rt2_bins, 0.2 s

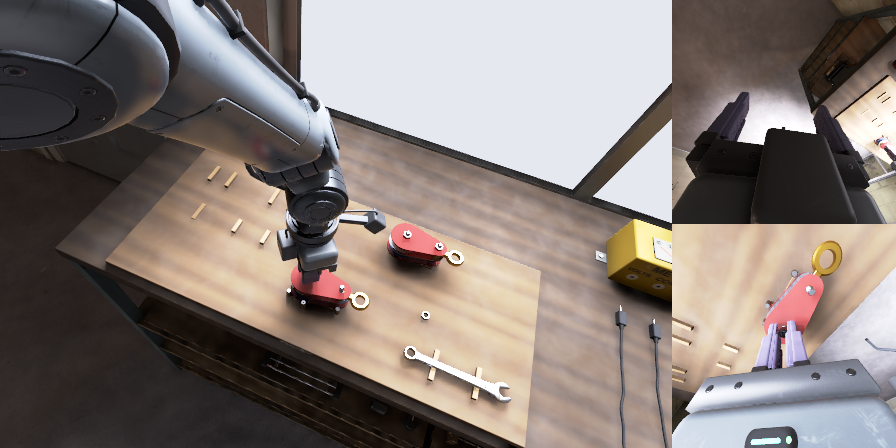R 204 -650 81, 0 0 -100, -96 -27 0, 12. L 527 -7 349, 0 0 -100, 0 -100 0, 94. Camera -86 -631 632, 57 -10 -82, -5 -99 9

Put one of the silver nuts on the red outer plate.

0 127 128 126 128 128 128 236 128 128 128 128 128 128 0
